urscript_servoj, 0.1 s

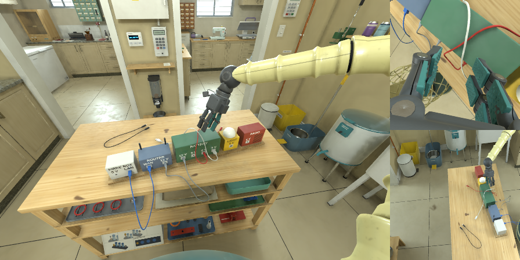R joints 134 43 45 109 -41 -58 10, 677 -145 216, -9 39 -92, 47 -80 -38, 50. Torso joints 630. Base. Camera 136 -13 631, 78 -11 -62, -14 -99 0
servoj([2.3352, 0.7529, 0.7834, 1.9104, -0.7227, -1.0183, 0.1807])
rq_move(141)
set_torso([0.630])
set_base([0.000, 0.000, 0.0000])

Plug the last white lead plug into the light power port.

servoj([2.3036, 0.6085, 0.8155, 1.8317, -0.7480, -1.0413, 0.1465])
